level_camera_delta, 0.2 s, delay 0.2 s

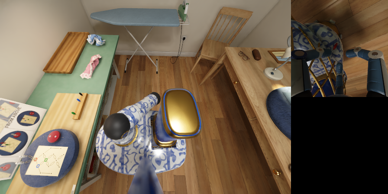R -123 1146 328, 0 100 0, 85 0 52, 39, tips 0 -30 134, 22 13 133, -23 13 132. Base. Head -92 63. Camera 1524, 0 89 45, 100 0 0

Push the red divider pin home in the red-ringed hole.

R504500491500497500494t500498501i497498498m504498499 B500500500
